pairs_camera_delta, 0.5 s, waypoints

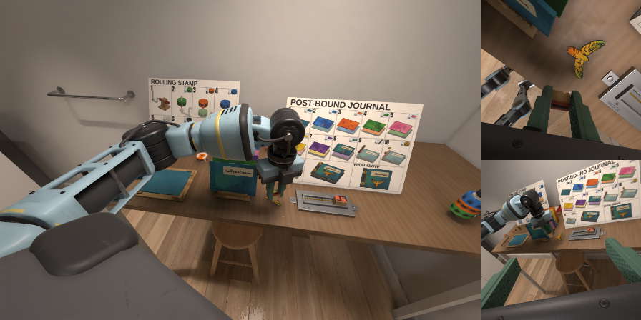R 367 166 25, -32 -36 87, 94 -2 34, 110. L 100 98 492, 1 81 59, 95 -18 24, 23. Base. Head 30 40. Camera 463, 0 -77 -64

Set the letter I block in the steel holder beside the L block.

R: position x=+0 y=+0 z=+0 | L: position x=+89 y=-4 z=+5 rotation rx=+2.0 ry=-28.8 rz=-22.1 grip=-23 | base forward=+0 left=+0 turn_left=+0.0 | head pan=-0.1 tilt=+0.0
